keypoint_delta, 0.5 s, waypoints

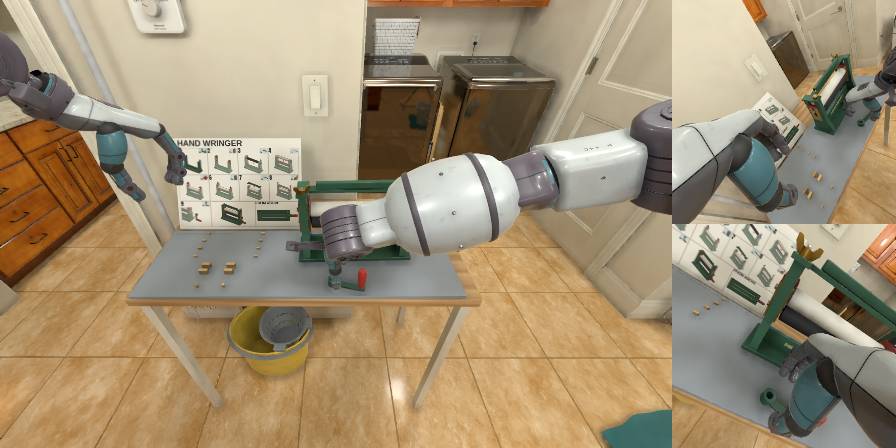R 4 524 477, 0 100 0, 7 0 100, 61, tips 22 17 153, 34 98 154, 9 99 155. L -342 255 453, 0 100 0, -47 0 -88, 50, tips 21 -23 153, 34 -93 155, 9 -93 155. Base. Head -4 38. Camera 592, 0 62 79, 100 0 0

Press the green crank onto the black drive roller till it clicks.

R484532499506501541499500465t500519500i500479500m500479500 L499500500499501497503501505t500500500i500500500m500500500 B500500500
